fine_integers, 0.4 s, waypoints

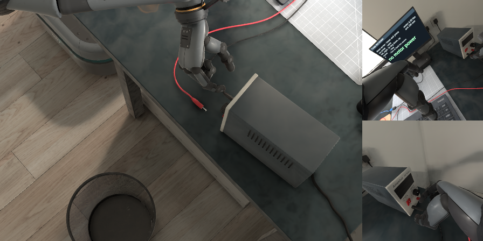R 683 -120 77, 65 29 -70, 27 -95 -15, 19, tips 16 22 123, 26 70 124, 6 44 74, -13 40 66. L 596 133 240, 0 0 -100, -100 0 0, 96, tips 17 13 122, 29 -106 123, 6 -107 125, -18 -107 121. Camera 924 -469 1125, -21 20 -96, 68 73 1
68263,-11966,7739,-26792,-2826,-10749,1859,1633,2201,12314,2565,7031,12450,560,4389,7411,-1313,4030,6584,59635,13305,24009,-22215,22213,8,9600,1683,1260,12197,2906,-10595,12350,560,-10687,12460,-1799,-10704,12098

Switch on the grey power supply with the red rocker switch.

68711,-10440,8146,-26200,-3215,-12144,1871,1632,2152,12302,2564,7103,12438,560,4402,7446,-1321,4037,6607,59625,13295,23973,-22215,22210,-2,9600,1683,1261,12197,2906,-10595,12350,560,-10687,12460,-1799,-10704,12098
